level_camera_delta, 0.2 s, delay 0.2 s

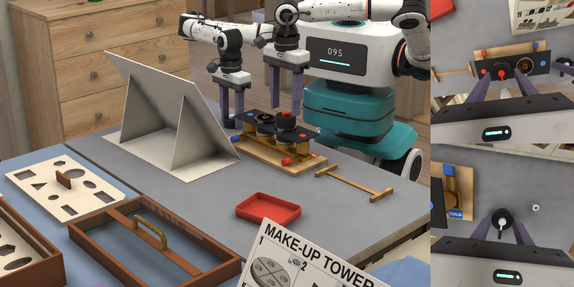R 28 775 1890, 0 100 0, -63 0 78, 56. L 169 645 1659, 0 100 0, -63 0 77, 69. Base. Camera 791, -1 41 91, 100 3 0

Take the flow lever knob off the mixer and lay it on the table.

R500501500500500500515 L501532497500500500480
